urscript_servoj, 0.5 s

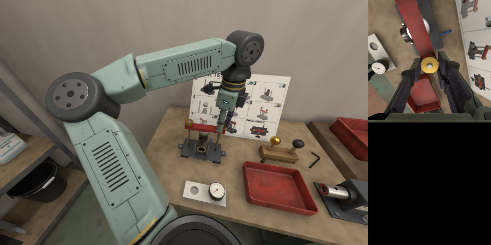R joints -58 117 66 113 56 99 -132, 605 -50 169, 0 0 -100, 93 -36 0, 29. Torso joints 607. Base. Head 11 41. Camera 238 17 485, 74 15 -66, 20 -98 0
servoj([-1.0199, 2.0357, 1.1579, 1.9743, 0.9776, 1.7237, -2.3068])
rq_move(193)
set_torso([0.607])
set_base([0.000, 0.000, 0.0000])
set_head([0.1996, 0.7213])

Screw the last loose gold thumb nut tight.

servoj([-1.0054, 2.0050, 1.1419, 1.9745, 0.9959, 1.7515, -2.1686])
rq_move(255)
